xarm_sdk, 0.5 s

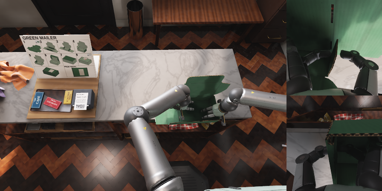R 521 -148 873, 10 -7 -99, -4 100 -8, 4, tips 0 -10 128, 23 81 144, 0 11 130, -23 77 145. L 569 93 887, 17 -8 -98, 0 100 -8, 19, tips 0 22 127, 23 -97 134, 0 -15 127, -23 -100 132. Base. Camera 200 338 1940, 40 -2 -92, -4 -100 1
right.set_servo_cartesian([520.8, -147.8, 873.0, -175.5, 5.6, -177.0])
right.set_gripper_position(28)
right.move_thumb(0.0, -10.4, 128.1)
right.move_index(23.0, 80.8, 143.8)
right.move_middle(0.0, 11.4, 130.3)
right.move_ring(-23.0, 77.5, 145.0)
left.set_servo_cartesian([569.1, 93.1, 886.9, -175.2, 9.7, -179.0])
left.set_gripper_position(131)
left.move_thumb(0.0, 22.1, 127.4)
left.move_index(23.0, -97.4, 133.7)
left.move_middle(0.0, -15.1, 127.4)
left.move_ring(-23.0, -99.6, 132.0)
base.move(0.0, 0.0, 0.0)

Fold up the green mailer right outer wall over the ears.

right.set_servo_cartesian([518.4, -148.5, 862.0, -171.9, 5.8, -176.1])
right.set_gripper_position(0)
right.move_thumb(0.0, 4.7, 117.2)
right.move_index(23.0, 78.3, 145.2)
right.move_middle(0.0, -13.6, 111.5)
right.move_ring(-23.0, 77.1, 145.2)
left.set_servo_cartesian([569.9, 93.1, 884.7, -175.1, 9.9, -179.1])
left.set_gripper_position(65)
left.move_thumb(0.0, 15.8, 129.1)
left.move_index(23.0, -102.7, 128.8)
left.move_middle(0.0, -10.2, 130.6)
left.move_ring(-23.0, -102.7, 128.9)
